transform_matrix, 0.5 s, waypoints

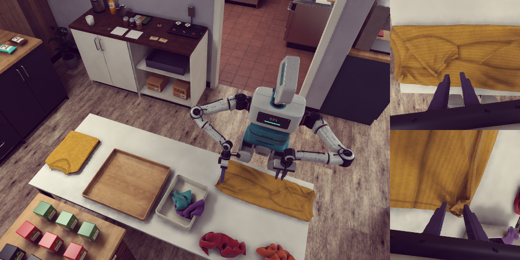R 448 -216 48, 47 7 -88, 87 15 47, 41. L 374 140 172, 0 0 -100, 17 -99 0, 25. Base. Camera 1392 -44 1721, -59 -23 -77, -36 93 -1
right matrix: -0.166 0.869 0.466 0.448 0.986 0.149 0.074 -0.216 -0.005 0.472 -0.882 0.048; gripper: 0.041
left matrix: 0.986 0.167 0.003 0.374 0.167 -0.986 0.004 0.140 0.003 -0.003 -1.000 0.172; gripper: 0.025
base: 0.000 0.000 0.000

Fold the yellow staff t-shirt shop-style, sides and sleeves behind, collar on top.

right matrix: -0.166 0.868 0.468 0.456 0.986 0.148 0.074 -0.214 -0.005 0.474 -0.881 0.036; gripper: 0.027
left matrix: 0.986 0.167 0.003 0.374 0.167 -0.986 0.003 0.140 0.003 -0.003 -1.000 0.172
